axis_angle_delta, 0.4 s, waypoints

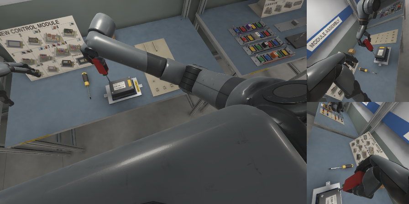R 603 81 1129, -1 -1 -100, 70 71 -1, 36, tips 9 18 123, 25 68 124, 6 73 124, -15 72 121. L 488 328 1222, 1 0 -100, -77 64 0, 96, tips 17 16 120, 29 -109 121, 6 -110 123, -18 -110 119. Base. Head -20 66. Camera 104 -21 1637, 38 -14 -91, -35 -94 0

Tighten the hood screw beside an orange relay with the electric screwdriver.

right position: 0.0 -0.2 -0.3; rotation: -0.13 0.06 0.99 3.7; gripper: 2.1; thumb: 2.1 4.0 -1.4; index: -0.1 -1.4 -0.4; middle: 0.0 -1.3 -0.4; ring: -0.1 -0.6 -0.1
left position: 0.1 0.0 -0.1; rotation: -0.21 0.98 0.02 0.1; thumb: 0.0 0.0 0.0; index: 0.0 0.0 0.0; middle: 0.0 0.0 0.0; ring: 0.0 0.0 0.0
base: 0.0 0.0 0.0
head: 0.1 0.0
